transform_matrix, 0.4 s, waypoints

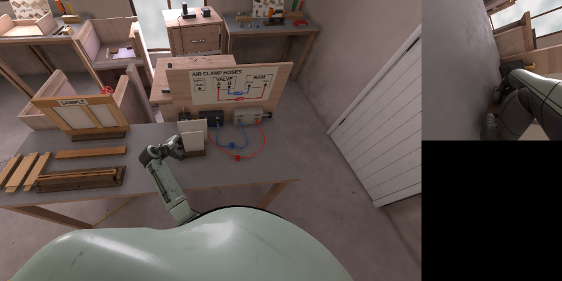R 472 411 813, 37 -45 -81, 81 59 4, 18, tips 22 30 129, 23 82 131, 8 52 89, -14 49 80. Base. Head 28 53. Camera 95 35 1601, 53 28 -80, 47 -88 0
matrix: -0.456 0.809 0.371 0.472 0.671 0.586 -0.454 0.411 -0.585 0.041 -0.810 0.813; gripper: 0.018; thumb: 0.022 0.030 0.129; index: 0.023 0.082 0.131; middle: 0.008 0.052 0.089; ring: -0.014 0.049 0.080
base: 0.000 0.000 0.000
head: 0.495 0.930

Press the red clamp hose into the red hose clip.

matrix: -0.461 0.804 0.376 0.482 0.667 0.593 -0.451 0.394 -0.585 0.042 -0.810 0.812; index: 0.023 0.083 0.131
